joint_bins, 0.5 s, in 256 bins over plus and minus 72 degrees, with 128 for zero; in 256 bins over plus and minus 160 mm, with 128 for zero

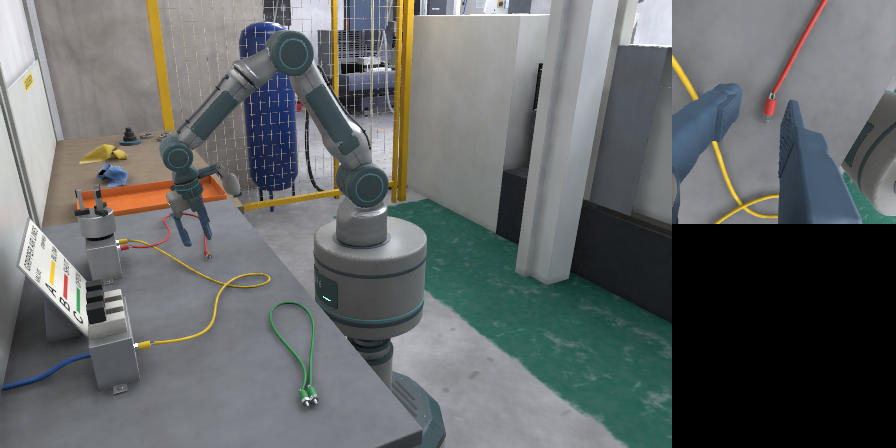R joints 10 23 110 -9 58 -95, 467 -113 62, -21 -9 -97, -98 0 22, 42. Torso joints 99. Base. Camera 768 1195 618, -44 -81 -38, -88 48 -1

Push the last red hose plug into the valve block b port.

130 135 122 133 137 117 119 128 128 128 128
